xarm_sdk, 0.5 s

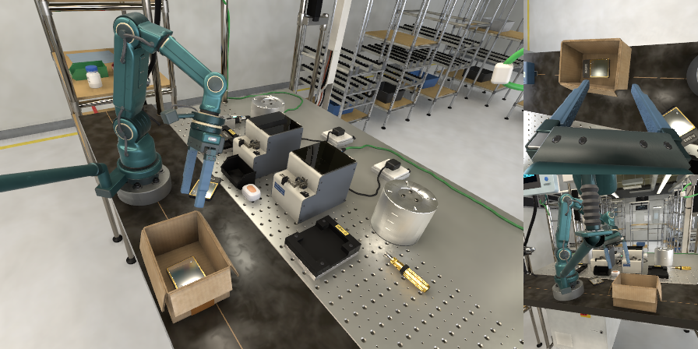R 211 -147 150, -8 -47 -88, -64 70 -31, 80. Camera 418 -604 578, -11 80 -60, 98 19 8
arm.set_servo_cartesian([210.5, -147.1, 150.1, -160.3, -21.2, -144.6])
arm.set_gripper_position(850)

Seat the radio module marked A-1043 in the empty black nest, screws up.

arm.set_servo_cartesian([192.5, -86.2, 127.2, -175.4, -16.8, -185.6])
